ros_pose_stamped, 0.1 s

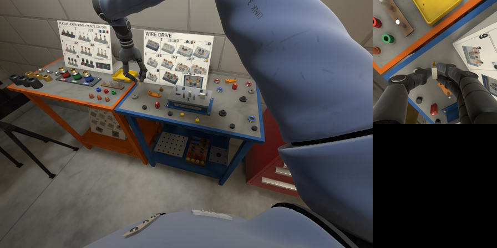R 867 230 89, 0 0 -100, 54 -84 0, 6, tips 0 -16 176, 15 12 178, -15 14 178. Base. Camera 134 -6 536, 63 -5 -77, -7 -100 0
pose: {position: {x: 0.8666, y: 0.2298, z: 0.0885}, orientation: {x: -0.959, y: -0.282, z: 0.000, w: 0.002}}
gripper: {position: 0.0061}
thumb: {thumb_x: 0.0000, thumb_y: -0.0158, thumb_z: 0.1762}
index: {index_x: 0.0152, index_y: 0.0115, index_z: 0.1780}
middle: {middle_x: -0.0152, middle_y: 0.0140, middle_z: 0.1777}
base: {forward: 0.0000, left: 0.0000, turn_left: 0.000}

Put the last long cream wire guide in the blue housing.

pose: {position: {x: 0.8672, y: 0.2296, z: 0.0941}, orientation: {x: -0.959, y: -0.282, z: 0.001, w: 0.002}}
gripper: {position: 0.0000}
thumb: {thumb_x: 0.0000, thumb_y: 0.0010, thumb_z: 0.1692}
index: {index_x: 0.0152, index_y: -0.0021, index_z: 0.1720}
middle: {middle_x: -0.0152, middle_y: 0.0007, middle_z: 0.1722}
